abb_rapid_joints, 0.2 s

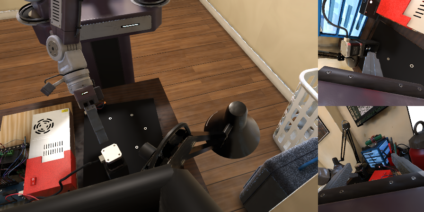R joints 71 54 118 77 88 22, 388 -355 247, 85 52 -7, 49 -84 -25, 110. L joints -50 57 99 88 -40 56, 494 -74 105, 71 16 -69, -67 -16 -72, 0. Torso joints 655. Camera 862 -24 645, -62 19 -77, 29 96 0
T_ROB_R: MoveAbsJ [70.8,54.3,117.8,77.4,87.6,22.0], vmax, fine, tool0;
T_ROB_R: g_MoveTo 110.0;
T_ROB_L: MoveAbsJ [-50.4,56.6,99.2,88.4,-40.1,56.1], vmax, fine, tool0;
T_ROB_L: g_MoveTo 0.0;
Set_torso [655.0];

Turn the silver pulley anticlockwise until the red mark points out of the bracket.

T_ROB_R: MoveAbsJ [70.8,54.4,117.7,77.3,87.6,21.9], vmax, fine, tool0;
T_ROB_L: MoveAbsJ [-50.9,59.6,96.7,87.8,-43.0,58.1], vmax, fine, tool0;
T_ROB_L: g_MoveTo 0.1;
